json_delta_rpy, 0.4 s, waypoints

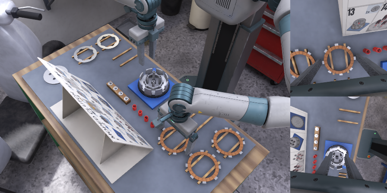R 485 -19 161, 1 0 -100, -100 0 -1, 44. L 600 263 31, 0 0 -100, 0 -100 0, 128. Camera 976 531 909, -39 -45 -81, -75 66 -1

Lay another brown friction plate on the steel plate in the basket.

{"right": {"position": {"x": -13.0, "y": -140.1, "z": -23.8}, "rotation": {"roll": -0.1, "pitch": 0.3, "yaw": 0.0}, "grip": 0.31}, "left": {"position": {"x": 0.9, "y": -1.0, "z": -1.5}, "rotation": {"roll": 0.0, "pitch": -0.1, "yaw": 0.0}, "grip": 0.94}}
